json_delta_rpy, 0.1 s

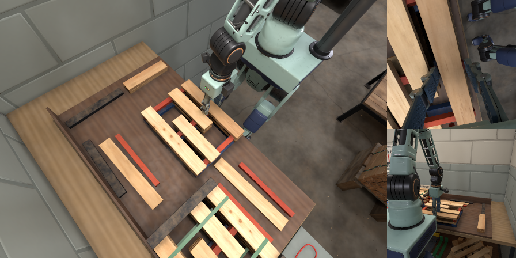R 336 -2 918, -4 0 -100, -100 -1 4, 52. Base. Camera 686 197 1535, -34 -25 -91, -73 68 8

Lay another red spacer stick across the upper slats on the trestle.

{"arm": {"position": {"x": 1.5, "y": 8.8, "z": 8.3}}}
